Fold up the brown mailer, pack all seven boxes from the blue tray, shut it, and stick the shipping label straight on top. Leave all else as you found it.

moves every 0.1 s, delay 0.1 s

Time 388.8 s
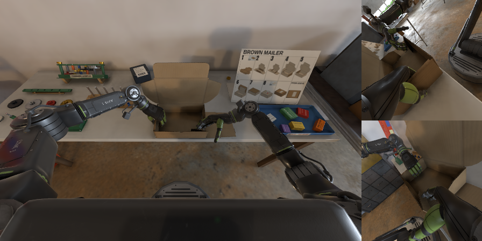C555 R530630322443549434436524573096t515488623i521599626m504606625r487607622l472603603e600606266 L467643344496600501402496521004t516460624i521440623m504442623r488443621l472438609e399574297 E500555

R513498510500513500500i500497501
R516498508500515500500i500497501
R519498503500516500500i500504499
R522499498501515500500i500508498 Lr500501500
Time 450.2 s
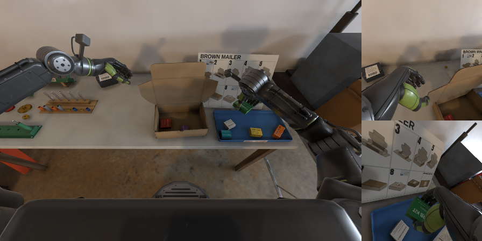C555 R570612352500600500573500568050t516514624i521579625m504579625r488579622l472576609e607582285 L443582364564577505508500400032t515477624i521430626m504430625r488430622l472428609e373552272 E500555

R454498495500484500500e483504514
R455498495500484501500e482505513
R455498496500484501500e480504514
R455499496500485500500e479504515
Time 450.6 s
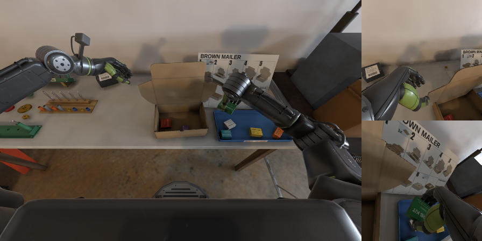C555 R550612351500600500554500584050t516514624i521579625m504579625r488579622l472576609e599584291 L443581364564577505508500400032t515477624i521430626m504430625r488430622l472428609e373552272 E500555

R455499496500485500500e478503514
R455499495500484501500e478503513
R456498495500484501500e477502513
R456499495500485500500e476502512
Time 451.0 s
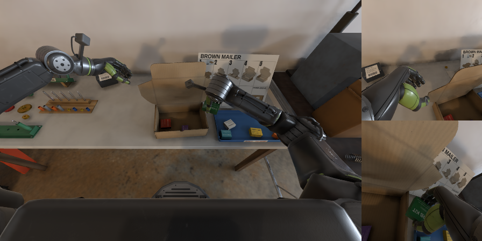C555 R530611349500600500533500594050t516514624i521579625m504579625r488579622l472576609e589585297 L443581364564577505508500400032t515477624i521430626m504430625r488430622l472428609e373552272 E500555

R455500495500485500500e474501512
R455502495500484501500e475501511
R456504496500484501500e475502509
R457508497501485500500e474503507
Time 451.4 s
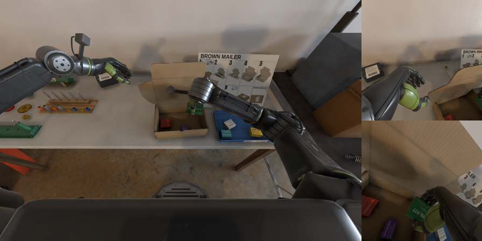C555 R510612348500600499510501600050t516514624i521579625m504579625r488579622l472576609e578585302 L443581364564577505508500400032t515477624i521430626m504430625r488430622l472428609e373552272 E500555

R462516497501487500500e477506503
R475528499500492501500e486511497
R488538501500496501500e494515493
R497540502
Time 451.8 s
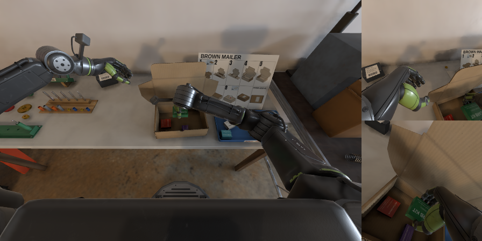C555 R497620347500600499494501600050t515514624i521579625m504579625r488579622l472576609e571588303 L443582364564577505508500400032t515477624i521430626m504430625r488430622l472428609e374552272 E500555

R501537502
R502529502
R502521501
R502514500
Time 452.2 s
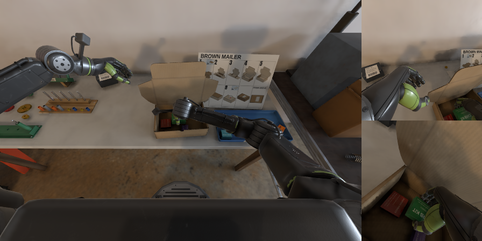C555 R495637348500600499493501600050t515514624i521579625m504579625r488579622l472576609e571595298 L443581364564577505508500400032t515477624i521430626m504430625r488430622l472428609e374552272 E500555

R502508499
R501503499
hold
hold
